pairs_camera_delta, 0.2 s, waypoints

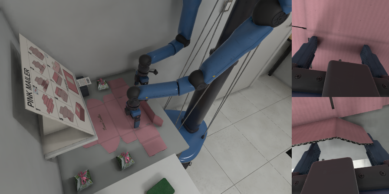R -40 -60 1179, -16 69 71, -45 -69 57, 94. L -78 132 1029, -9 66 74, -46 -69 56, 94. Base. Camera 875, 8 -66 -75

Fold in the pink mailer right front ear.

R: position x=+1 y=+4 z=-1 rotation rx=-0.9 ry=+4.2 rz=+4.2 grip=-20 | L: position x=+5 y=+12 z=+15 rotation rx=+0.2 ry=+0.8 rz=-0.1 grip=+1 | base forward=+0 left=+0 turn_left=+0.0
